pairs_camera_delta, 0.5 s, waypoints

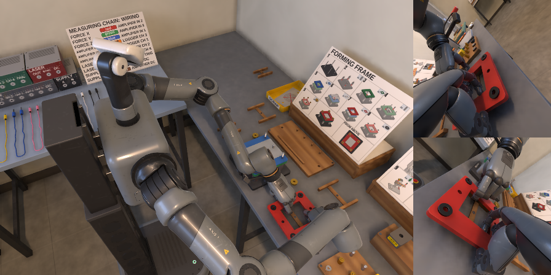R 393 325 1041, 21 57 79, -28 -74 61, 17, tips 17 24 107, 26 70 109, 6 44 71, -13 40 63. L 291 258 1103, 24 60 76, -57 -55 61, 17, tips 17 -23 107, 26 -70 108, 6 -44 71, -13 -40 63. Base. Camera 1014, -3 -67 -74

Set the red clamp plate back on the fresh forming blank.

R: position x=-2 y=-50 z=-55 rotation rx=-0.1 ry=+0.0 rz=+0.0 grip=-15 thumb thumb_x=+1 thumb_y=+11 thumb_z=-3 index index_x=-1 index_y=-15 index_z=-5 middle middle_x=+0 middle_y=+0 middle_z=-5 ring ring_x=+0 ring_y=+0 ring_z=-4 | L: position x=-3 y=-52 z=-54 rotation rx=+0.0 ry=+0.1 rz=+0.0 grip=-15 thumb thumb_x=+2 thumb_y=-12 thumb_z=-4 index index_x=-1 index_y=+14 index_z=-5 middle middle_x=+0 middle_y=+0 middle_z=-6 ring ring_x=+0 ring_y=-1 ring_z=-5 | base forward=+0 left=+0 turn_left=+0.0
